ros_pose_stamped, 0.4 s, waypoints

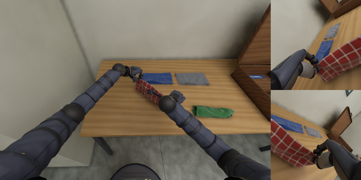R 500 -221 126, 17 -17 -97, 73 -63 25, 0, tips 16 41 123, 23 53 124, 6 52 124, -10 43 56, -22 42 51. L 693 -24 127, 18 -17 -97, -69 68 -24, 0, tips 15 -42 123, 23 -54 125, 6 -54 123, -11 -43 56, -22 -42 51. Base. Head 0 50. Camera 127 0 681, 64 0 -77, 0 -100 0
right_pose: {position: {x: 0.4996, y: -0.2211, z: 0.1264}, orientation: {x: 0.902, y: 0.413, z: 0.043, w: 0.117}}
right_gripper: {position: 0.0000}
right_thumb: {thumb_x: 0.0156, thumb_y: 0.0405, thumb_z: 0.1226}
right_index: {index_x: 0.0232, index_y: 0.0527, index_z: 0.1243}
right_middle: {middle_x: 0.0057, middle_y: 0.0518, middle_z: 0.1238}
right_ring: {ring_x: -0.0098, ring_y: 0.0431, ring_z: 0.0561}
right_little: {little_x: -0.0216, little_y: 0.0419, little_z: 0.0512}
left_pose: {position: {x: 0.6931, y: -0.0240, z: 0.1269}, orientation: {x: -0.383, y: 0.916, z: -0.112, w: 0.050}}
left_gripper: {position: 0.0000}
left_thumb: {thumb_x: 0.0153, thumb_y: -0.0420, thumb_z: 0.1225}
left_index: {index_x: 0.0230, index_y: -0.0543, index_z: 0.1245}
left_middle: {middle_x: 0.0063, middle_y: -0.0543, middle_z: 0.1235}
left_ring: {ring_x: -0.0105, ring_y: -0.0434, ring_z: 0.0558}
left_little: {little_x: -0.0219, little_y: -0.0420, little_z: 0.0509}
base: {forward: 0.0000, left: 0.0000, turn_left: 0.000}
head: {pan: 0.000, tilt: 0.872}

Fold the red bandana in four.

right_pose: {position: {x: 0.4712, y: -0.1921, z: 0.0926}, orientation: {x: 0.899, y: 0.411, z: 0.052, w: 0.139}}
right_thumb: {thumb_x: 0.0158, thumb_y: 0.0476, thumb_z: 0.1197}
right_index: {index_x: 0.0223, index_y: 0.0492, index_z: 0.1230}
right_middle: {middle_x: 0.0055, middle_y: 0.0483, middle_z: 0.1221}
right_ring: {ring_x: -0.0098, ring_y: 0.0432, ring_z: 0.0557}
right_little: {little_x: -0.0212, little_y: 0.0420, little_z: 0.0513}
left_pose: {position: {x: 0.6642, y: 0.0048, z: 0.0927}, orientation: {x: -0.382, y: 0.912, z: -0.137, w: 0.058}}
left_thumb: {thumb_x: 0.0164, thumb_y: -0.0488, thumb_z: 0.1201}
left_index: {index_x: 0.0223, index_y: -0.0505, index_z: 0.1231}
left_middle: {middle_x: 0.0061, middle_y: -0.0520, middle_z: 0.1224}
left_ring: {ring_x: -0.0103, ring_y: -0.0432, ring_z: 0.0559}
left_little: {little_x: -0.0212, little_y: -0.0411, little_z: 0.0515}
base: {forward: -0.0001, left: 0.0000, turn_left: 0.000}
head: {pan: 0.000, tilt: 0.875}
